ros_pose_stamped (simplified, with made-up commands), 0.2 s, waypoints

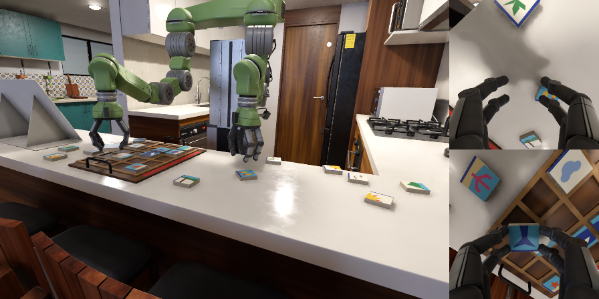R 558 -155 1013, -1 -1 -100, -70 72 0, 47, tips 18 -32 146, 18 31 146, -18 32 146, -18 -32 146. L 426 284 1012, 0 -2 -100, 56 83 -1, 53, tips 18 35 146, 18 -34 146, -18 -34 146, -18 35 147. Base. Camera 1122 546 1225, -87 -42 -26, -44 90 2
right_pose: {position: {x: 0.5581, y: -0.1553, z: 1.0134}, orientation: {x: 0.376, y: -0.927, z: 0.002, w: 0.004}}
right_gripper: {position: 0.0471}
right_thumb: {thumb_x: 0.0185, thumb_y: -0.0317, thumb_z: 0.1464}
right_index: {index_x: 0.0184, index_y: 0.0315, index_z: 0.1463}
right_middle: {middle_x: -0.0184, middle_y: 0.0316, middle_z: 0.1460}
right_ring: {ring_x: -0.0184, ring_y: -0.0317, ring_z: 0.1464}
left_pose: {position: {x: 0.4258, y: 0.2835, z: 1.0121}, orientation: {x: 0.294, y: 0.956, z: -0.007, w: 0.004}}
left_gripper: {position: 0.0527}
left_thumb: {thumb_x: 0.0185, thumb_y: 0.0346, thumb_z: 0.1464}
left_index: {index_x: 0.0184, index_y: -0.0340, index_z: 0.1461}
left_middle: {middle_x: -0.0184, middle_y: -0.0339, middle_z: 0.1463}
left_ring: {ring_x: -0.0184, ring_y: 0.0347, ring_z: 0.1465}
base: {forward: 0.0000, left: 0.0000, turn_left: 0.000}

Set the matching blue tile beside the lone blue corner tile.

right_pose: {position: {x: 0.5769, y: -0.1225, z: 1.0126}, orientation: {x: 0.252, y: -0.968, z: -0.008, w: -0.005}}
right_gripper: {position: 0.0327}
right_thumb: {thumb_x: 0.0185, thumb_y: -0.0225, thumb_z: 0.1447}
right_index: {index_x: 0.0184, index_y: 0.0178, index_z: 0.1437}
right_middle: {middle_x: -0.0184, middle_y: 0.0190, middle_z: 0.1433}
right_ring: {ring_x: -0.0184, ring_y: -0.0186, ring_z: 0.1436}
left_pose: {position: {x: 0.4106, y: 0.3511, z: 1.0128}, orientation: {x: 0.352, y: 0.936, z: 0.000, w: 0.001}}
left_gripper: {position: 0.0519}
left_thumb: {thumb_x: 0.0185, thumb_y: 0.0344, thumb_z: 0.1464}
left_index: {index_x: 0.0184, index_y: -0.0336, index_z: 0.1461}
left_middle: {middle_x: -0.0184, middle_y: -0.0335, middle_z: 0.1463}
left_ring: {ring_x: -0.0184, ring_y: 0.0344, ring_z: 0.1465}
base: {forward: -0.0002, left: 0.0003, turn_left: 0.000}
